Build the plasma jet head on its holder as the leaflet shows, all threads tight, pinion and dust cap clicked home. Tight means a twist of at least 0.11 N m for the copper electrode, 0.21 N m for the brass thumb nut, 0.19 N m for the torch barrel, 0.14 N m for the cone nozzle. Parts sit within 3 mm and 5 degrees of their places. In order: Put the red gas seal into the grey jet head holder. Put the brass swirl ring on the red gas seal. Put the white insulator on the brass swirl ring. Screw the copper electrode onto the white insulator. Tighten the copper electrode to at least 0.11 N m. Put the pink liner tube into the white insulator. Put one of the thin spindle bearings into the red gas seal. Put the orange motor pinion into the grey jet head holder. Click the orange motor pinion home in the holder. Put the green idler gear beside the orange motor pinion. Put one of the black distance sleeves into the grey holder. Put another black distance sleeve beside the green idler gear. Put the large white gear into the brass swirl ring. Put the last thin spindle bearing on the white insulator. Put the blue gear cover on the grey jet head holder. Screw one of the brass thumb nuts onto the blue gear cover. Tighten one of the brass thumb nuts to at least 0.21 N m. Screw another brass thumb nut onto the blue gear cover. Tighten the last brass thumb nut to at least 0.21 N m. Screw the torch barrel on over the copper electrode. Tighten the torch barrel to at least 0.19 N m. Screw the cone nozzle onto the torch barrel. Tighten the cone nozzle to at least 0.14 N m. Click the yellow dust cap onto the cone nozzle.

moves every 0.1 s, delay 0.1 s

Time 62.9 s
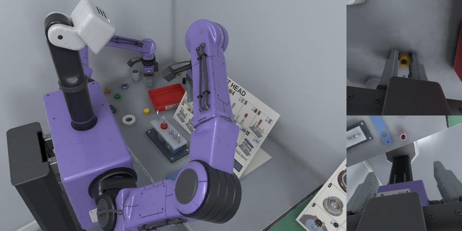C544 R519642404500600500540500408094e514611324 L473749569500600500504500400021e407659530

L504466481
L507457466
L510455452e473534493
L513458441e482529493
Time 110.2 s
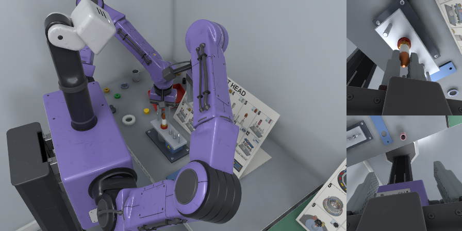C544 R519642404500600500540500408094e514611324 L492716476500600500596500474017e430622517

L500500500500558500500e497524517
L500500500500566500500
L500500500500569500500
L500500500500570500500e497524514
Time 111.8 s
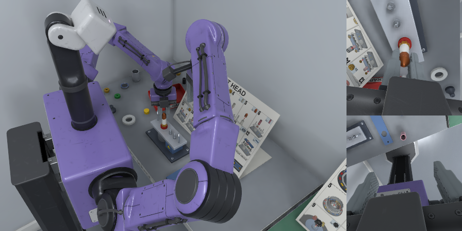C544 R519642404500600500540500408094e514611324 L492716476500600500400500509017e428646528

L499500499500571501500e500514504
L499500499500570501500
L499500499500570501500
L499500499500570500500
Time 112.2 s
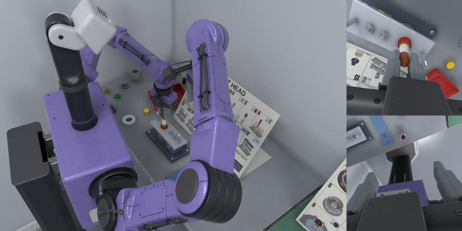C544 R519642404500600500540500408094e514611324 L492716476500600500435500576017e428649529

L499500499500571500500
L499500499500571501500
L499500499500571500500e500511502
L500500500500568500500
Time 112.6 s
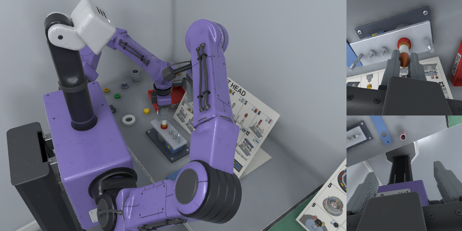C544 R519642404500600500540500408094e514611324 L492716476500600500515500599017e428652530

L500500500500555500500
L500500499500538500500
L500500499500522500500
hold
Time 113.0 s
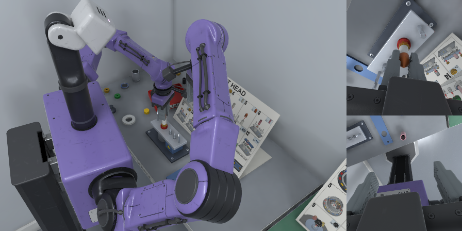C544 R519642404500600500540500408094e514611324 L492716476500600500552500586017e428654530

hold
hold
hold
hold
L500500499500501500526
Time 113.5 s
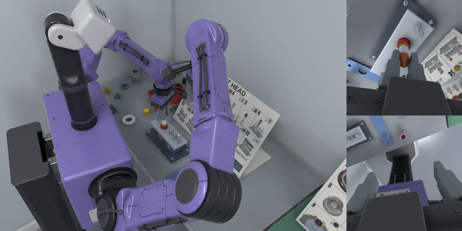C544 R519642404500600500540500408094e514611324 L492716476500600500554500584017e428654530

hold
hold
L500500500
L500492500500497500500
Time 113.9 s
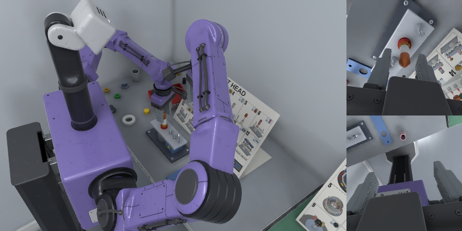C544 R519642404500600500540500408094e514611324 L492716476500600500555500583043e428654530

L500479498500491500500
L502467492500485500500
L505462483500480500500
L509469471500477501500
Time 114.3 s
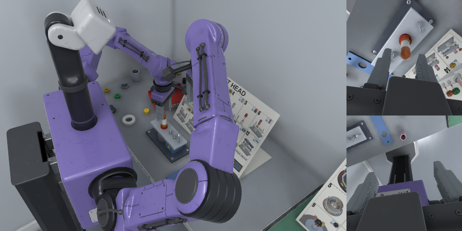C544 R519642404500600500540500408094e514611324 L493707473501600500541500591043e429650529

L513482459500475501500e540474486
L516496450500475500500
L517506445500474500500
L518512443499474500500
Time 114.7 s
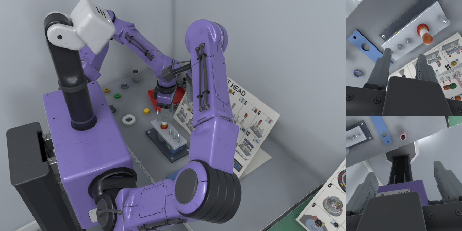C544 R519642404500600500540500408094e514611324 L497705460500600501518499598043e443641524

L517515443499474500500
L517516443499475499500e552485463
L517518444500475499500e551488459
L517519444500475499500e548491456
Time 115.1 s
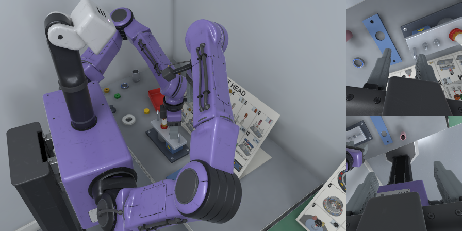C544 R519642404500600500540500408094e514611324 L503709443499600501490499599043e461635512

L518520444499474499500e545492453
L517521444499474499500e542495451
L517521444499474499500e539498448
L517521444499475499500e535500446
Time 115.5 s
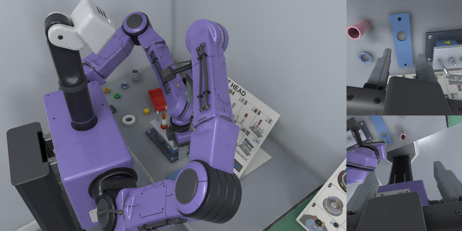C544 R519642404500600500540500408094e514611324 L508716425499600501462499593043e475633496

L517521444499475499500e531502445
L516520448499476499500e526504447
L514519455499479499500e521506454
L511516467499484499500
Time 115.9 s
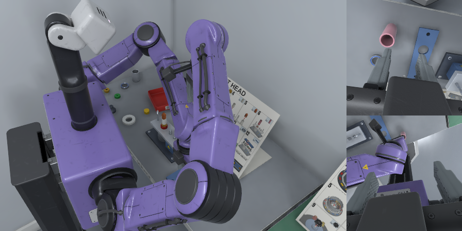C544 R519642404500600500540500408094e514611324 L513722409499600501439499580043e484634480

L506510480
L503505491
hold
hold
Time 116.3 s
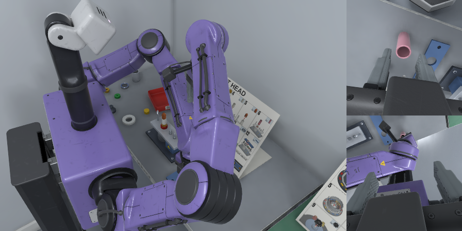C544 R519642404500600500540500408094e514611324 L514725404500600500433500574043e486635474

hold
hold
L501511500
L501522500
L501533501
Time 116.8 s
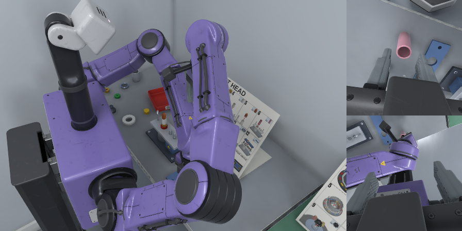C544 R519642404500600500540500408094e514611324 L515727404500600500433500574043e486636474

L501537500
L500535500e509520493
L499528500e507517495
L500518500
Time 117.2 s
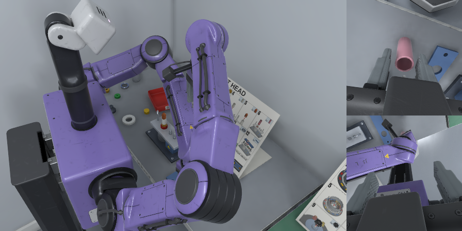C544 R519642404500600500540500408094e514611324 L515737404500600500433500575043e489642472

hold
hold
hold
hold
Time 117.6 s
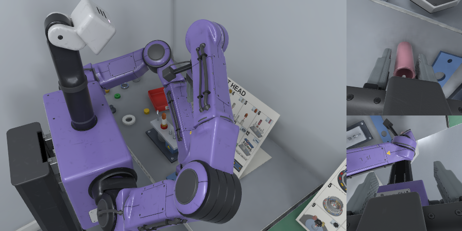C544 R519642404500600500540500408094e514611324 L515741404500600500433500574043e490643472

L499500500500500500460
L499500501500500500460
L500500501500500500460
hold
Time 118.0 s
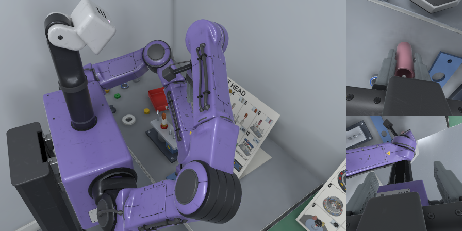C544 R519642404500600500540500408094e514611324 L515741404500600500433500575028e490643472

L500500500
hold
L500498501501499500500
L498487505500495500500
L496474512500490500500
L492465525500484500500
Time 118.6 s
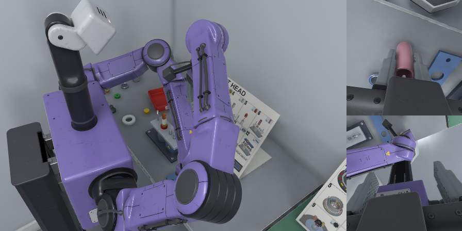C544 R520642404500600500540500408094e514611324 L514736406500600500429500570028e488640473

L488463537500480500500e476468532
L484464546500476501500e470467539
L483465551500474501500e464468542
L483466553500473501500e459469542
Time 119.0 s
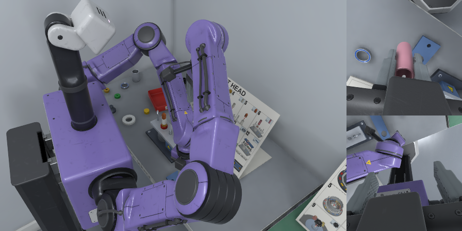C544 R519642404500600500540500408094e514611324 L511726418501600500415501553028e480630484

L482467553501473501500e456472540
L482467553501474501500
L482467553501474501500
L482467553500473501500
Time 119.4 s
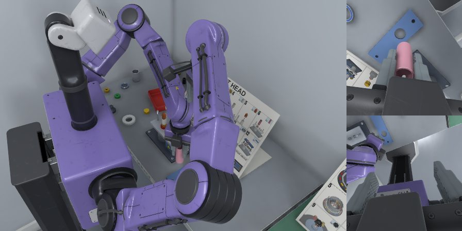C544 R519642404500600500540500408094e514611324 L505714437500600500403501523028e465621497

L482466553500473501500
L482466553500473501500e441489530
L482466553501474501500e440494528
L482467553501474501500
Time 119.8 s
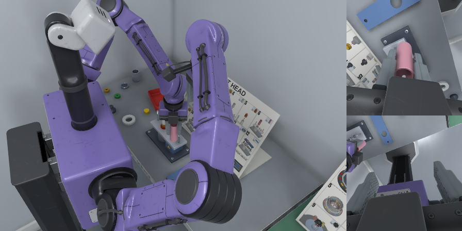C544 R519642404500600500540500408094e514611324 L500705451501600500400500498028e446617507

L482468553501473501500
L482474552500473501500
L483482550500474501500e451515521
L485498542500477501500e465523522
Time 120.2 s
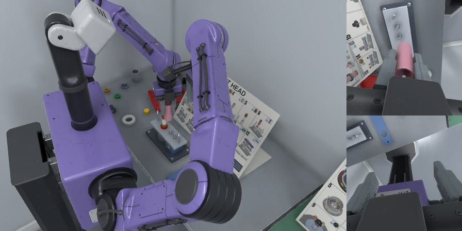C544 R519642404500600500540500408094e514611324 L495696468500600499405500469028e428618514

L489512532501481501500e479523519
L493515520e490516512
L497511510501493500500e496508506
hold
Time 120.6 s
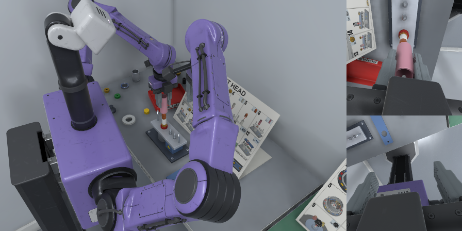C544 R519642404500600500540500408094e514611324 L492700476500600500411500454028e423624519

hold
hold
hold
hold
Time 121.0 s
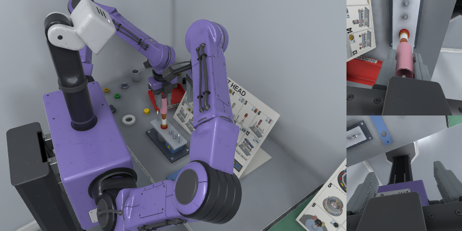C544 R519642404500600500540500408094e514611324 L492700476500600500412500453028e423624519

hold
L501499501
hold
hold
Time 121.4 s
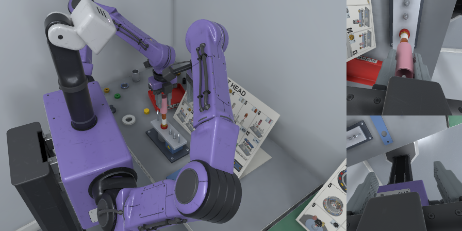C544 R519642404500600500540500408094e514611324 L492700476500600500412500453028e423624519

hold
L500503500
L500505500
L500508500
L500508500
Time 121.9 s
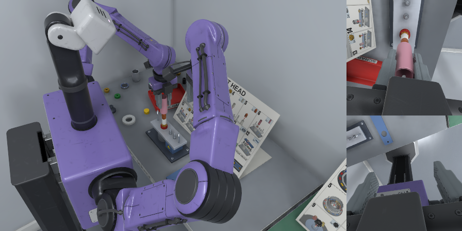C544 R519642404500600500540500408094e514611324 L492701476500600500412500453028e423625519

L500508500
L500508500
hold
hold
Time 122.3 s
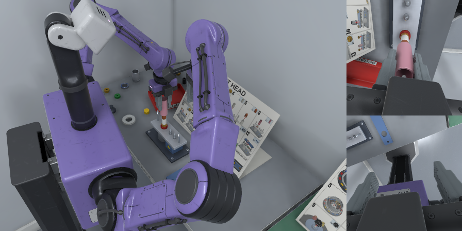C544 R519642404500600500540500408094e514611324 L492704476500600500412500453028e424625519

hold
hold
L500509500
L500518500
L500527500
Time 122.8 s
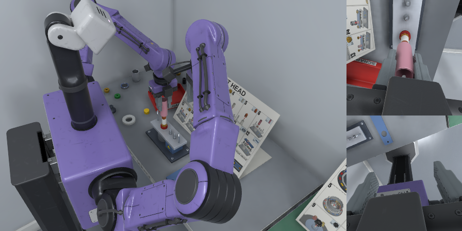C544 R519642404500600500540500408094e514611324 L492705476500600500412500453028e425626520

L500531500
L499528500
L499524500
L499519500e508508503
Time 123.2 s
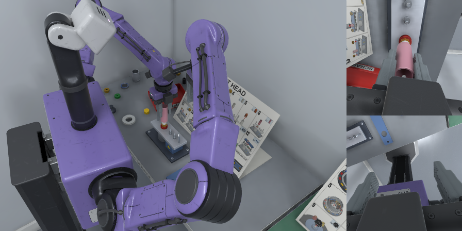C544 R519642404500600500540500408094e514611324 L492714477500600500412500453028e429628521

L500516500500500500500e508508503
L500511500
L500506500
hold
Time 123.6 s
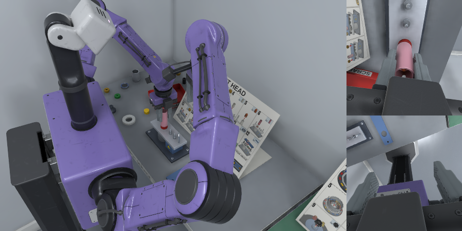C544 R519642404500600500540500408094e514611324 L492719476500600500412500453028e431630521

hold
hold
L500501500500500500528
hold
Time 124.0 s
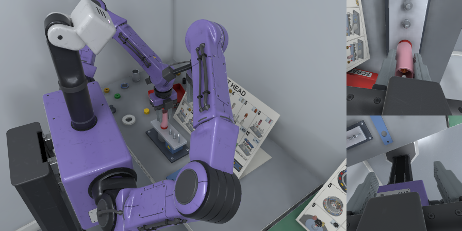C544 R519642404500600500540500408094e514611324 L492719476500600500412500453040e430630521

hold
hold
L504500494500499500500
L513502483500497500500
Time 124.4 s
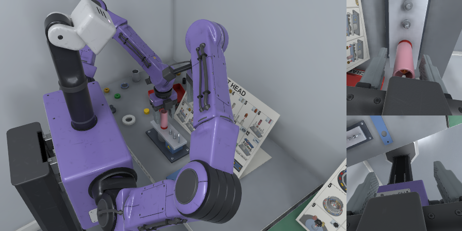C544 R519642404500600500540500408094e514611324 L493720476500600500412500453056e431629521

L524503469500495500500
L534505456500493500500
L541506446500492500500e567487462
L544507440499492500500e568493457
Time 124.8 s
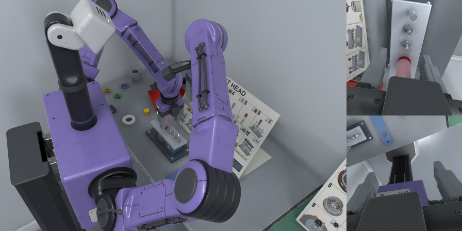C544 R519642404500600500540500408094e514611324 L501721465500600501415500447056e447624513

L545510438499491500500e566499454
L544514438499491499500e562505451
L543519439499491499500e558511449
L543523440499491499500e554517448
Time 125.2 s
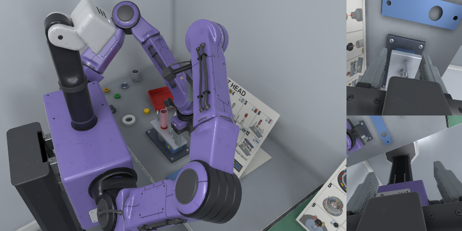C544 R519642404500600500540500408094e514611324 L515725446499600501420500440056e468625498

L543525441499491499500e549522447
L543527441499491499500e544527446
L542527442499491499500e539530445
L541527443499491499500e534534446
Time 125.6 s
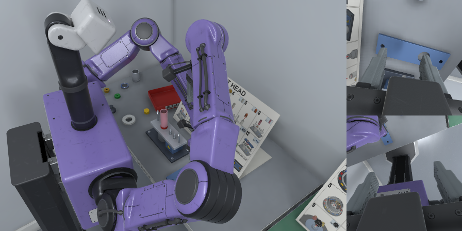C544 R519642404500600500540500408094e514611324 L529733428499600501427500432056e483632480

L537525449499491499500e528534450
L531523457500493499500e521533457
L522517469500495499500
L513510482
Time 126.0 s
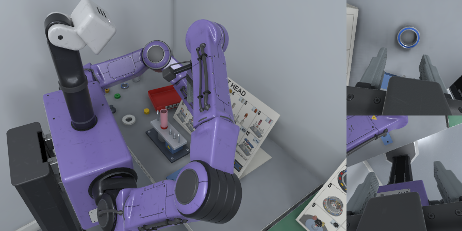C544 R519642404500600500540500408094e514611324 L540741413499600501433500426056e490643466

hold
hold
hold
hold
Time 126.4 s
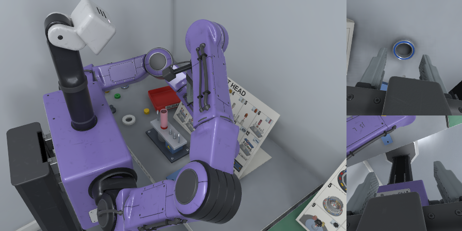C544 R519642404500600500540500408094e514611324 L540742412499600500433500425056e491644464

hold
L501508500
L501516500500500499500
L501521500
L501520500
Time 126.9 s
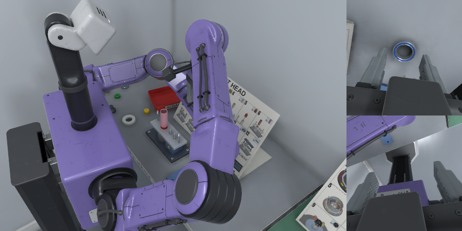C544 R519642404500600500540500408094e514611324 L541745412500600500433500425056e492646463

L500514500
hold
hold
hold
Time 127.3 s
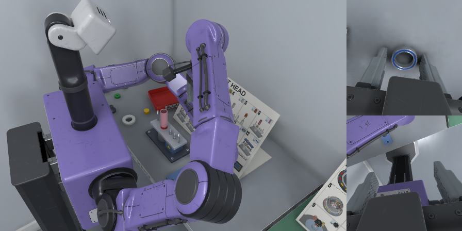C544 R519642404500600500540500408094e514611324 L541749411500600500433500425056e492648462

L500500500
hold
L500500500499500500460
L500500500499500500460
L500500500500500500460
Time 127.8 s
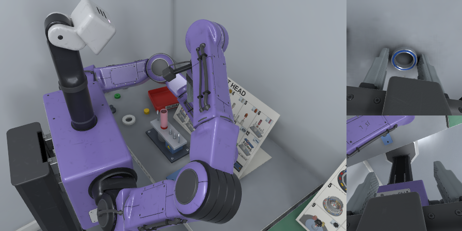C544 R519642404500600500540500408094e514611324 L541749411500600500433500425041e492648463

L500500500500500500490
L500499500500500500490
L500499500500500500490
L499497501500499500500
L497487504500498500500
L493476509500496500500
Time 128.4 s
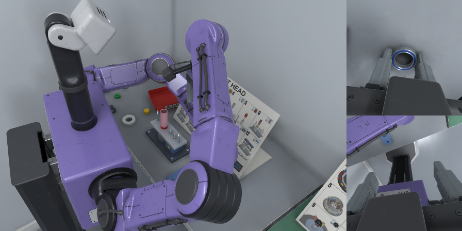C544 R519642404500600500540500408094e514611324 L541748412500600500434500425041e492647463

L485465519500494500500e487468523
L477460530500491500500
L470458539500489501500
L466457544500488501500
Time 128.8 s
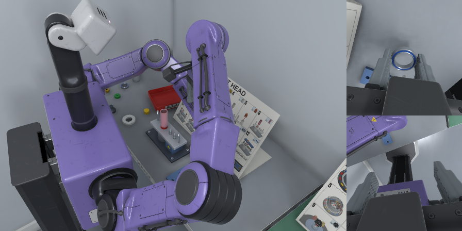C544 R519642404500600500540500408094e514611324 L535736419501600500440500420041e487635471

L464458546500488501500
L464458547500487501500e459460540
L464458546500487501500e455464540
L464458547500487501500e451468539
